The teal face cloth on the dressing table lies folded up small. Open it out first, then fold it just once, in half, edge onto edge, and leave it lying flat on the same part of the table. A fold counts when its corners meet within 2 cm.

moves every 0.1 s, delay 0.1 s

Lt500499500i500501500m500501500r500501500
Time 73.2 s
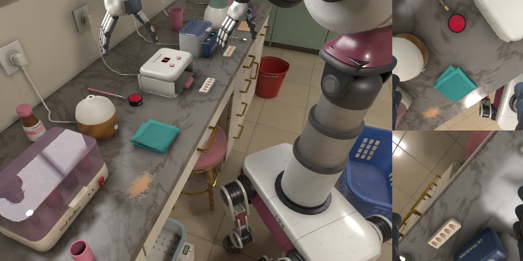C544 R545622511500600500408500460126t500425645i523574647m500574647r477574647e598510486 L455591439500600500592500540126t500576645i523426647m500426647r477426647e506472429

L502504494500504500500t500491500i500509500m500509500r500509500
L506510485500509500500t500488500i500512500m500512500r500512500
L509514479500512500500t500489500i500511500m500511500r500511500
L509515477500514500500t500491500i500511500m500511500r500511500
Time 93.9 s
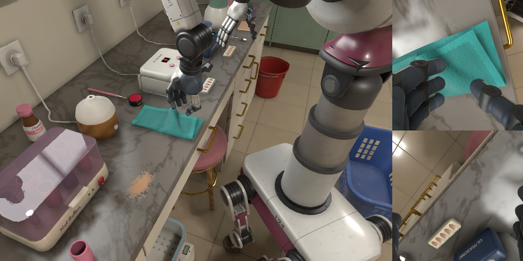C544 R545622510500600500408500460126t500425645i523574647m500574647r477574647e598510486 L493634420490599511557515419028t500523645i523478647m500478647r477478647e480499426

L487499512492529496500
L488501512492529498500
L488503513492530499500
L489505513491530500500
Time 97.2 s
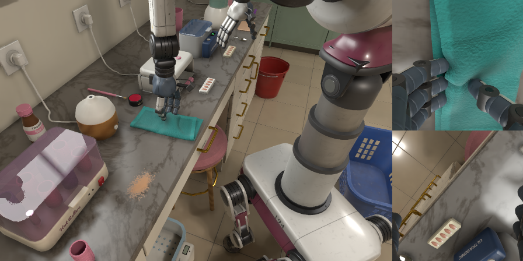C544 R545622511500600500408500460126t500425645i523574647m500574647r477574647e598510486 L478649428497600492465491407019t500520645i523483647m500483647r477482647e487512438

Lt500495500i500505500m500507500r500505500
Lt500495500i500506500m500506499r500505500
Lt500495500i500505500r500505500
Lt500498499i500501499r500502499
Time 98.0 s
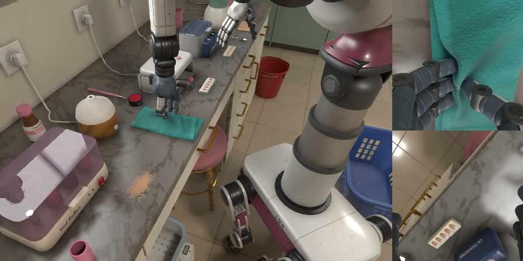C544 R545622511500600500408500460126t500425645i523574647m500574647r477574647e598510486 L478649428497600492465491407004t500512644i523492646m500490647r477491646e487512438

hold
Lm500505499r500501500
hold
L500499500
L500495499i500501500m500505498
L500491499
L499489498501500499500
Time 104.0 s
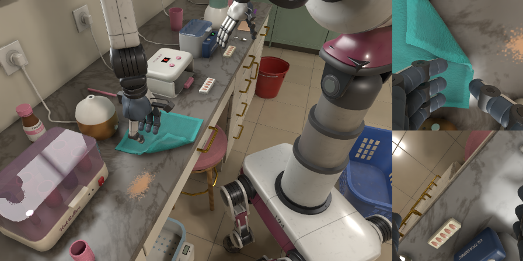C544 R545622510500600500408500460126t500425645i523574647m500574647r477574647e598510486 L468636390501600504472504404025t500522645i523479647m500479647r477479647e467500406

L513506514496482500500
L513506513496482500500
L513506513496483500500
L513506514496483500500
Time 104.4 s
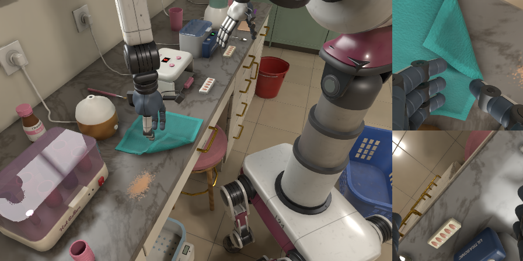C544 R545622510500600500408500460126t500425645i523574647m500574647r477574647e598510486 L474638396501600498498498400026t500523645i523479647m500479647r477479647e472503416

L513506514496482500500
L513506514496482500500
L512507513497484500500
L509509510498488499500
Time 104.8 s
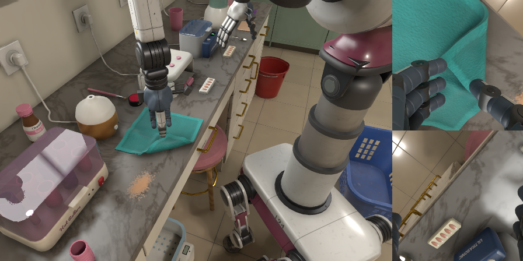C544 R545622511500600500408500460126t500425645i523574647m500574647r477574647e598510486 L479641401502600492522492403026t500523645i523479647m500479647r477479647e475505422

L506512506498492499500
L503514503499496500500
L501513501
L500511500
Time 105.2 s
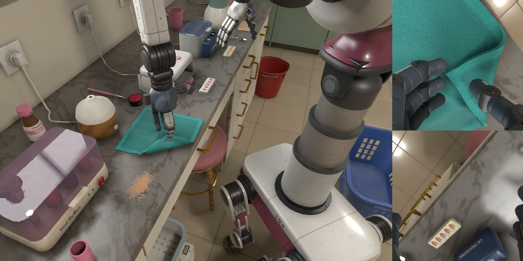C544 R545622511500600500408500460126t500425645i523574647m500574647r477574647e598510486 L482646404504599490534489407026t500523645i523479647m500479647r477479647e476511426

L499510499
L500506498
L502502496
L502500495
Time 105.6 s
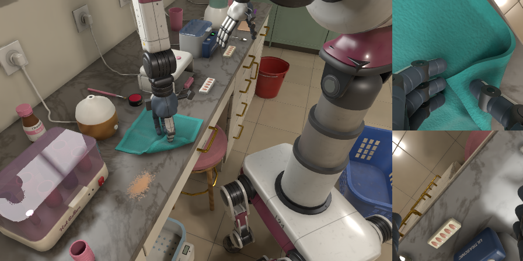C544 R545622511500600500408500460126t500425645i523574647m500574647r477574647e598510486 L482650404504599490534489407026t500523645i523479647m500479647r477479647e475514426

L502500494
hold
hold
hold
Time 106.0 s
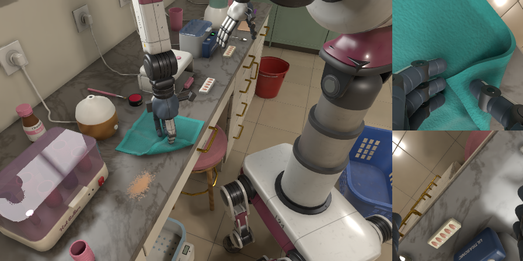C544 R545622511500600500408500460126t500425645i523574647m500574647r477574647e598510486 L482650402504599490534490407026t500523645i523479647m500479647r477479647e475514426

Lt500495500i500505500m500505500r500506500
hold
Li500505500m500505500
Lt500495500i500505500m500505500r500506500
Lt500495500i500505500m500505500r500506500
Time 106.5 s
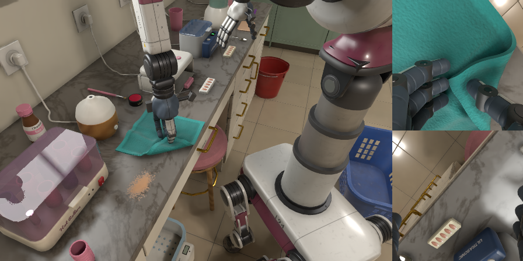C544 R545622511500600500408500460126t500425645i523574647m500574647r477574647e598510486 L482650402504599490534490407018t500519645i523483647m500483647r477484647e475514426

Lt500495500i500505500m500505500r500506500
Lt500495500i500505500m500505500
Lt500498499i500502499m500501499r500502499
Lt500495498i500503499m500503499r500504499
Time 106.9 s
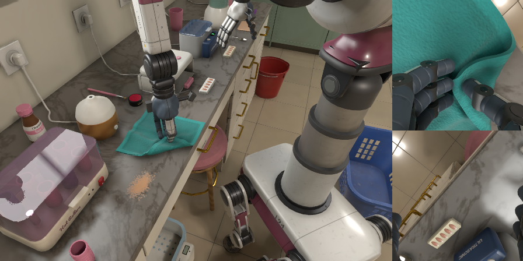C544 R545622511500600500408500460126t500425645i523574647m500574647r477574647e598510486 L482650402504599490534489407007t500514645i523489647m500489647r477490647e475514426

Lt500494498i500503499m500503499
hold
Lr500502499
hold
Li500501500m500503499
Lr500501500
L500498500
L501494499
L501491498501500500500
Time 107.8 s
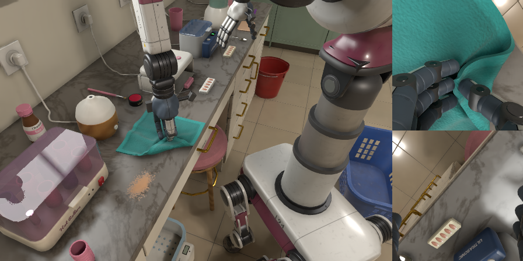C544 R545622511500600500408500460126t500425645i523574647m500574647r477574647e598510486 L482649402504599490534489407003t500510644i523492646m500489646r477494646e475513425

L501490497502500501500t500498499
L501490495504500501500
L502490494506500502500
L502492494505500502500
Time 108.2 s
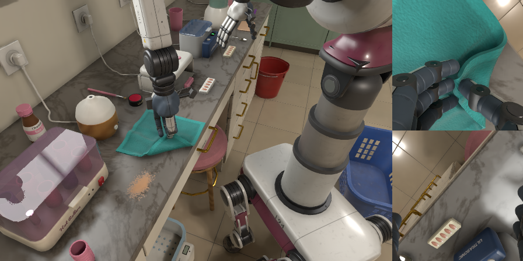C544 R545622511500600500408500460126t500425645i523574647m500574647r477574647e598510486 L483645401502600493534493406003t500510644i523493646m500489646r477494646e474510424

L501495498503500501500r500499500
hold
Lt500499500m500502500
hold
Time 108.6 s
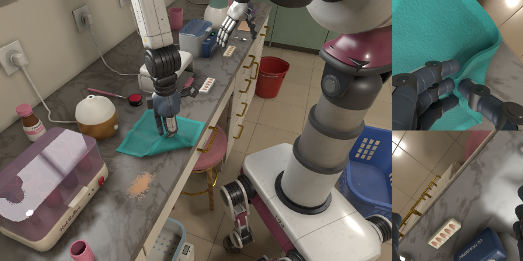C544 R545622511500600500408500460126t500425645i523574647m500574647r477574647e598510486 L483643400501600499534499406003t500510644i523493646m500489646r477494646e473508421

L502499495502500501500m500503499
L504495488506500502500
L506494482510500503500
L507495480512500504500m500502499
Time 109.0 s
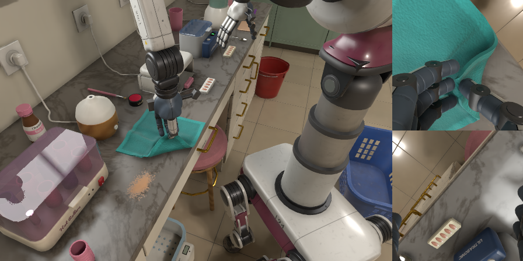C544 R545622511500600500408500460126t500425645i523574647m500574647r477574647e598510486 L485641395498600507534507406003t500511644i523493646m500490647r477493646e470509417

L508499480512500505500i500499500
L507504480511500504500
L506508481510500504500t500499500
L506511482510500503500
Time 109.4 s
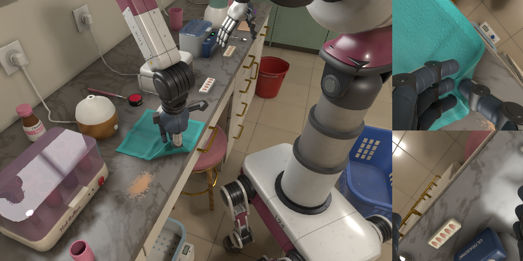C544 R545622511500600500408500460126t500425645i523574647m500574647r477574647e598510486 L488642387491597523533524409003t500510644i523492646m500489647r477493646e463519404

L506514484510500503500
L506515485509500503500
L504512489506500502500
L501506495503500501500t500500499r500500501
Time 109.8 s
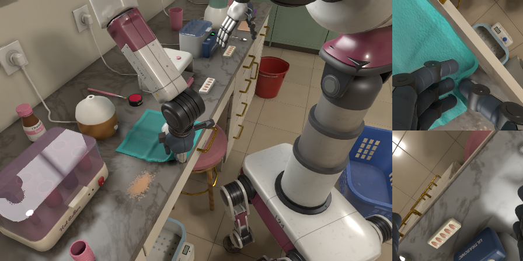C544 R545622510500600500408500460126t500425645i523574647m500574647r477574647e598510486 L490648381487593535532537413003t500510644i523492646m500489647r477493646e458531391

L501501499t500501500m500502500
hold
Lt500499500
Lm500502499
Lt500499500i500499501m500500499r500499500
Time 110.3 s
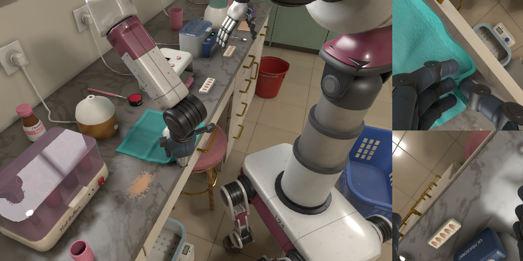C544 R545622510500600500408500460126t500425645i523574647m500574647r477574647e598510486 L490648381487593535532538413004t500511644i523492646m500490647r477493647e458531390

L500499500t500504500i500495501m500496500r500494500
L500499499t500509501i500490501m500492500r500489500
L500499499t500510500i500489500m500491500r500488500
L500499499i500492500
L500499499
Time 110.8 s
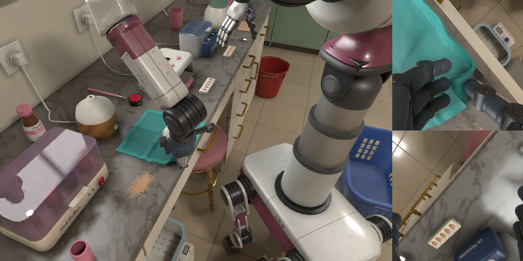C544 R545622510500600500408500460126t500425645i523574647m500574647r477574647e598510486 L490648381487593535532538413020t500519645i523482647m500482647r477482647e458531390

L501497498499500500500
L501492498497500499500
L501488497496500499500
L501486498495500499500
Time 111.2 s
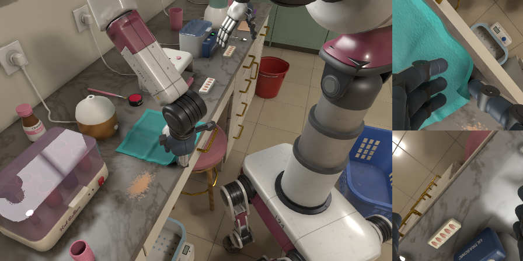C544 R545622511500600500408500460126t500425645i523574647m500574647r477574647e598510486 L490645380488594532532534412023t500521645i523480647m500480647r477480647e459528392

L501485497495500498500
L501484497495500498500
L499487499495503498500
L495491502494510499500
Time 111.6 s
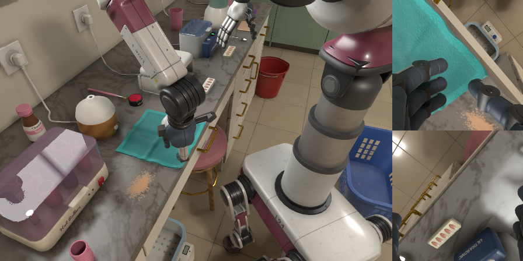C544 R545622510500600500408500460126t500425645i523574647m500574647r477574647e598510486 L491639379491596526533528410023t500521645i523480647m500480647r477480647e460522398

L491494504494514499500
L490495504494516499500
L491496504494516499500
L491496504495516499500
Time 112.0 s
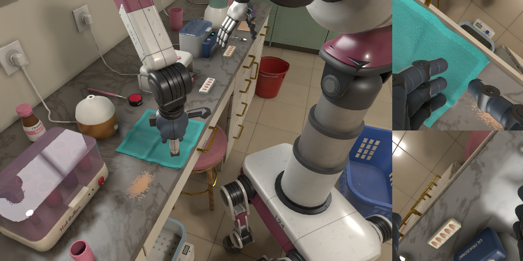C544 R545622511500600500408500460126t500425645i523574647m500574647r477574647e598510486 L487636380497598519513519403023t500521645i523480647m500480647r477480647e465516408

L487497505495516500500
L482498507495516500500
L478499509496516501500
L476499509496516501500
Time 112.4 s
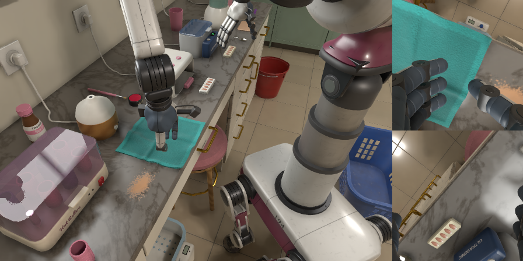C544 R545622511500600500408500460126t500425645i523574647m500574647r477574647e598510486 L481635382501599512490512401023t500521645i523480647m500480647r477480647e470511416

L476499509496517501500
L476500509496517501500
L481500507497513501500
L490500504
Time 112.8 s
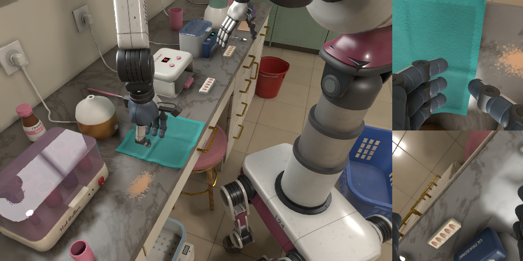C544 R545622511500600500408500460126t500425645i523574647m500574647r477574647e598510486 L471635386502600506466506406023t500521645i523480647m500480647r477480647e473508421

L498500501
hold
hold
hold
L498513496
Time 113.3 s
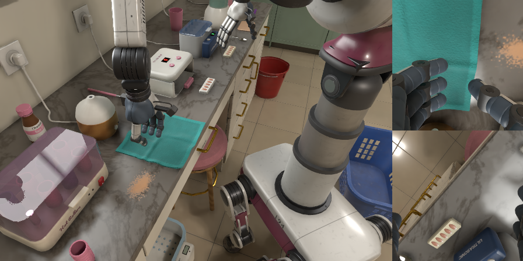C544 R545622511500600500408500460126t500425645i523574647m500574647r477574647e598510486 L470635386502600505463505407023t500521645i523480647m500480647r477480647e474507422

L496525493500499500500
L495528492
L496525493500499500500
L499518496
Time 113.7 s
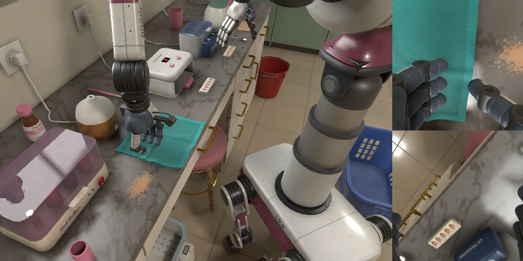C544 R545622511500600500408500460126t500425645i523574647m500574647r477574647e598510486 L468645383502600505464505407023t500521645i523480647m500480647r477480647e470518420

L500512499
L500510500
L500509500
hold
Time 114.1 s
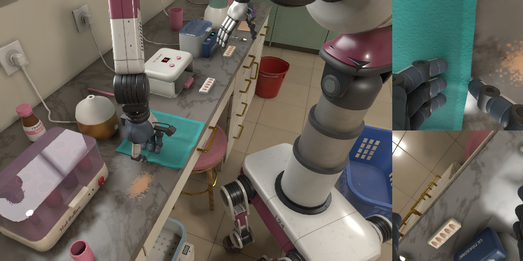C544 R545622511500600500408500460126t500425645i523574647m500574647r477574647e598510486 L468650383502600505465505407023t500521645i523480647m500480647r477480647e470522419

L500501500
hold
hold
Lt500497500i500504500m500504500r500504500
Lt500496500i500505500m500505500r500505500
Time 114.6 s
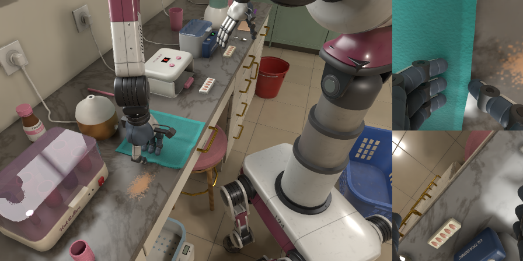C544 R545622511500600500408500460126t500425645i523574647m500574647r477574647e598510486 L468651383502600505465506407023t500521644i523480647m500480647r477481647e469523419

Li500505500
Lt500496500i500505500m500505500r500505500
Lt500496500i500505500m500505500r500505500
Lt500496500i500505500m500505500r500505500
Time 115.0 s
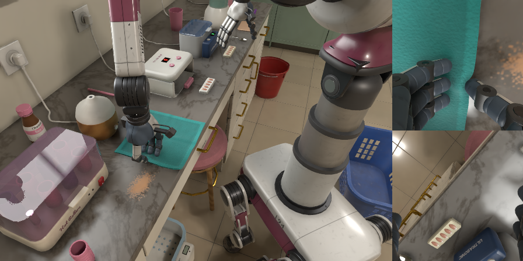C544 R545622511500600500408500460126t500425645i523574647m500574647r477574647e598510486 L468651383502600505465506407014t500517644i523485647m500485647r477485647e469523419

Lt500496500i500505500m500505500r500504500
Lt500496500
Lt500498500i500501500m500502500
Lt500495498i500503499m500504499r500503499
Lt500491496i500505498m500506497r500505498
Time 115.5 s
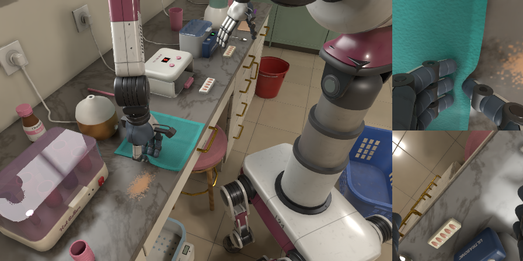C544 R545622511500600500408500460126t500425645i523574647m500574647r477574647e598510486 L468651383502600505465506407008t500514645i523490647m500488647r477490647e469523419

hold
Lm500506498
Lm500507498
Lt500494498
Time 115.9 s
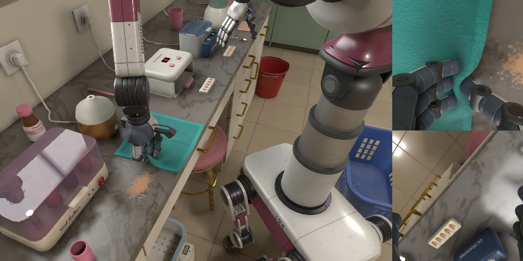C544 R545622511500600500408500460126t500425645i523574647m500574647r477574647e598510486 L468651383502600505465505407007t500511644i523494645m500487647r477493645e469523419

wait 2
L503483510497500501500
L508466521493500502500
L513464532490500504500
L516473539488500505500t500496498r500501500
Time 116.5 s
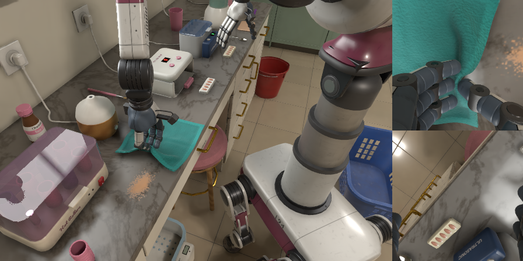C544 R545622511500600500408500460126t500425645i523574647m500574647r477574647e598510486 L471640391499600497465497407002t500509643i523494645m500490646r477494645e478512429

L517486544486500505500
L518498546486500505500t500497499
L518510546486500505500
L517518545486500505500
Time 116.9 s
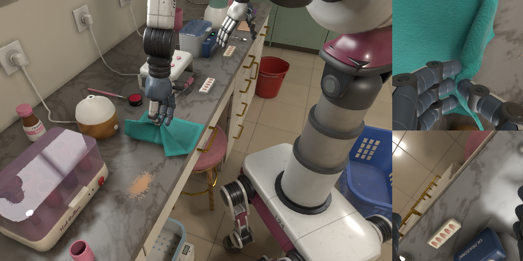C544 R545622511500600500408500460126t500425645i523574647m500574647r477574647e598510486 L478638409491597476466475410001t500509643i523494645m500490646r477495645e496506443

L516523543487500505500
L515524539488500505500t500498499m500504499
L510516524493500503500
Li500499500r500499500
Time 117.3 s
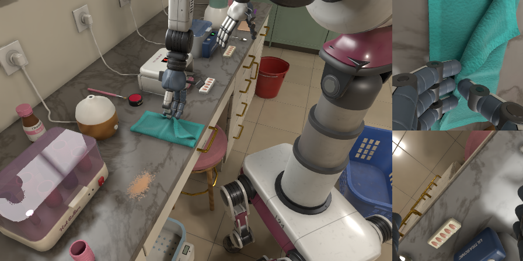C544 R545622511500600500408500460126t500425645i523574647m500574647r477574647e598510486 L484647425485591460468458415001t500509643i523494645m500490646r477495645e502515449

Li500499501r500499501
Lt500498500
L500500500m500503499
hold
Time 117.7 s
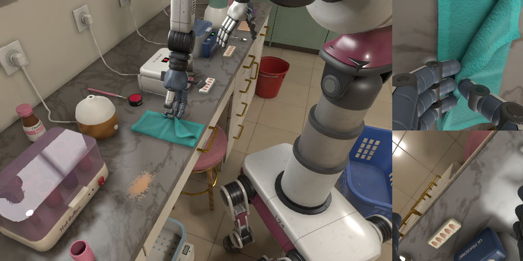C544 R545622511500600500408500460126t500425645i523574647m500574647r477574647e598510486 L484647425485591461468458415002t500509644i523493646m500490647r477494646e502515449

Lt500500499i500499500m500502499r500499500
L500499500t500505501i500494501m500497500r500493501
L500499501t500511501i500488501m500491500r500487501
L500499501t500512501i500487501m500489500r500487501
L500499501
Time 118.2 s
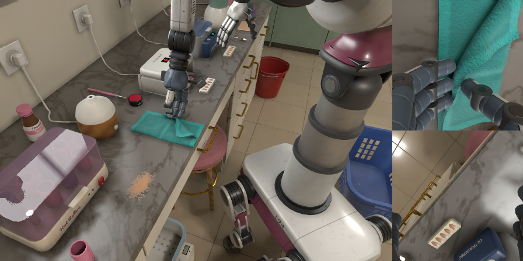C544 R545622511500600500408500460126t500425645i523574647m500574647r477574647e598510486 L484647425485591461468458415011t500515644i523486647m500486647r477486647e502515449

L500499501t500506500i500495500r500495500
L501496501
L501492502502500499500
L501488503504500498500
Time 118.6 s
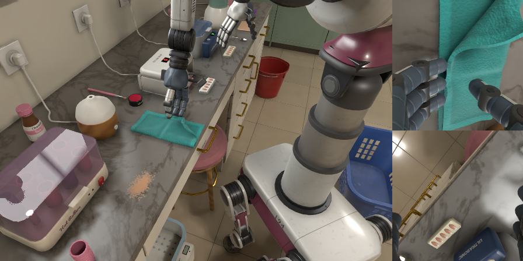C544 R545622511500600500408500460126t500425645i523574647m500574647r477574647e598510486 L484645426486591462468459415026t500522645i523479647m500479647r477479647e502513448

L501486502506500498500
L501484503506500498500
L501484503506500497500
L502486500506504497500
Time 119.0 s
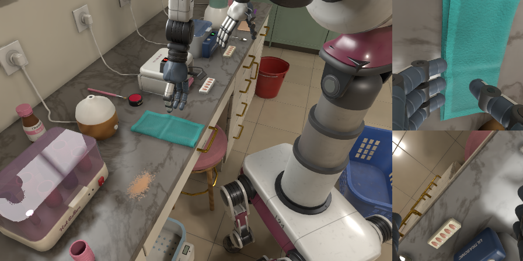C544 R545622511500600500408500460126t500425645i523574647m500574647r477574647e598510486 L485638427489595470467468411026t500523645i523479647m500479647r477479647e500504445

L502490494508510496500
L503492491509515495500
L503494489509516495500
L504496482507515495500
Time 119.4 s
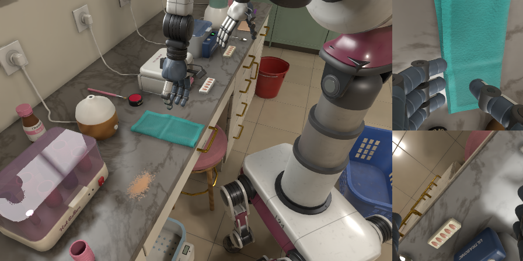C544 R545622511500600500408500460126t500425645i523574647m500574647r477574647e598510486 L486635424491598485448482416026t500523645i523479647m500479647r477479647e505500447

L506499473506512495500
L508500468505510496500
L508501466505510496500
L508501466505510496500
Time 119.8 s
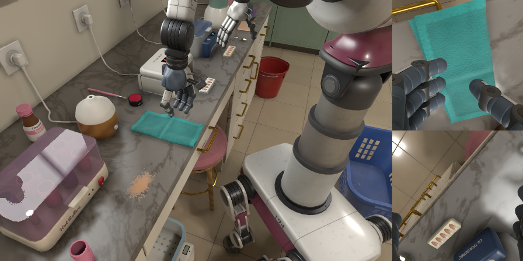C544 R545622510500600500408500460126t500425645i523574647m500574647r477574647e598510486 L489634413495600493436491424026t500523645i523479647m500479647r477479647e510506451

L508502466505510496500
L506502474504508497500
L502501488502504498500
L500500497
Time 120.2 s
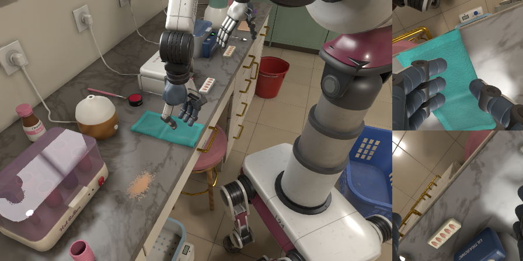C544 R545622510500600500408500460126t500425645i523574647m500574647r477574647e598510486 L492635401500600500426500433026t500523645i523479647m500479647r477479647e507517452

hold
hold
L501488501t500509500i500491500m500492500r500491500
L502475503m500491500
L504468503500498500500
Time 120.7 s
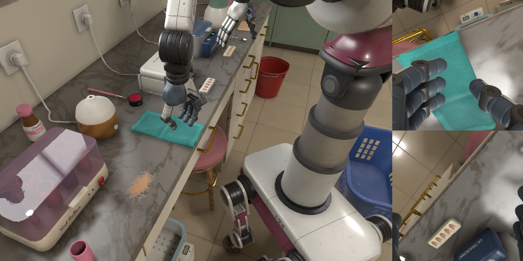C544 R545622511500600500408500460126t500425645i523574647m500574647r477574647e598510486 L492631401500600500426500433032t500526645i523476647m500476647r477476647e508511451

L507468503500496500500
L507474503500495500500
L504487502
L501497500500499499500
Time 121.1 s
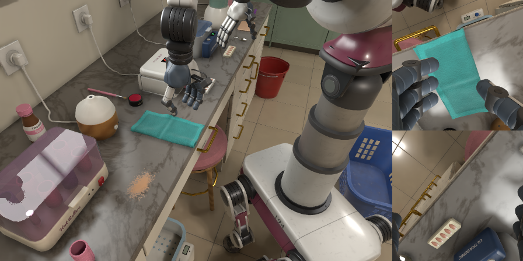C544 R545622510500600500408500460126t500425645i523574647m500574647r477574647e598510486 L494619403500600500430500429043t500531645i523470647m500470647r477470647e511498449

hold
hold
hold
hold
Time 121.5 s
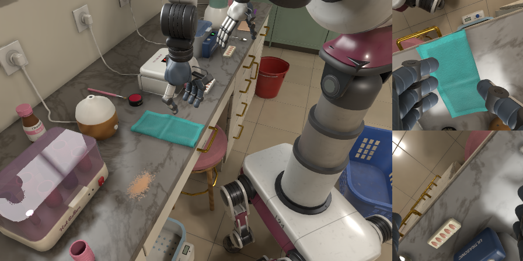C544 R545622510500600500408500460126t500425645i523574647m500574647r477574647e598510486 L494619403500600500430500429044t500531645i523470647m500470647r477470647e510498448

hold
hold
hold
hold
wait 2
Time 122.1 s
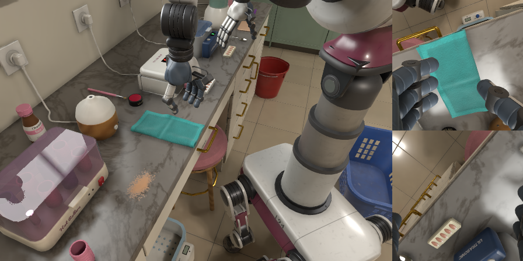C544 R545622511500600500408500460126t500425645i523574647m500574647r477574647e598510486 L494619403501600500430500429044t500531645i523470647m500470647r477470647e510498448

hold
hold
hold
hold
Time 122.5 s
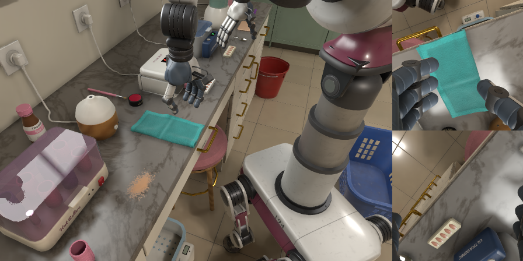C544 R545622511500600500408500460126t500425645i523574647m500574647r477574647e598510486 L494619403501600500430500429044t500531645i523470647m500470647r477470647e510498448

hold
hold
hold
hold
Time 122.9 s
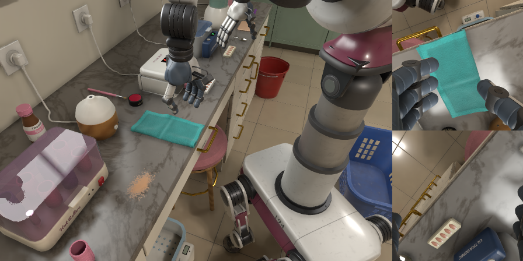C544 R545622511500600500408500460126t500425645i523574647m500574647r477574647e598510486 L494619403501600500430500429044t500531645i523470647m500470647r477470647e510498448

done
